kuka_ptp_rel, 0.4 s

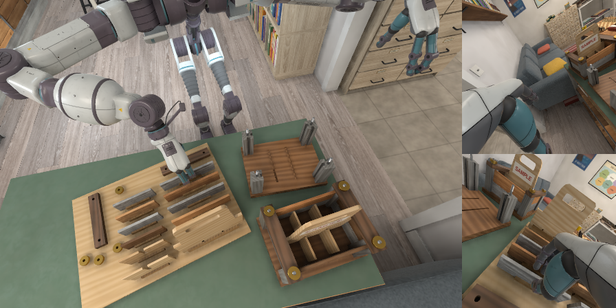R joints 134 65 -105 125 56 -63 65, 692 -240 819, -1 0 -100, 100 9 -1, 20, tips 21 38 153, 33 79 155, 9 78 154. L joints 84 71 -13 110 72 -94 24, 679 499 1046, 0 1 -100, -100 -1 0, 119, tips 21 14 152, 30 -130 154, 6 -130 154. Torso joints 275. Camera 1088 -155 1523, -49 11 -86, 34 94 -7

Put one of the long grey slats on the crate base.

R: PTP_REL {A1 -2.06, A2 -0.46, A3 -1.17, A4 -0.49, A5 -2.90, A6 1.49, A7 1.48}
R: GRIP(6.9)
R: SET_thumb({thumb_x 0.1, thumb_y 6.1, thumb_z -0.4})
R: SET_index({index_x 0.1, index_y -8.8, index_z 0.5})
R: SET_middle({middle_x -0.6, middle_y -7.9, middle_z -0.3})
L: PTP_REL {A1 -0.62, A2 0.10, A3 0.04, A4 0.00, A5 -0.06, A6 0.44, A7 -0.02}
SET_torso({t1 2.9})
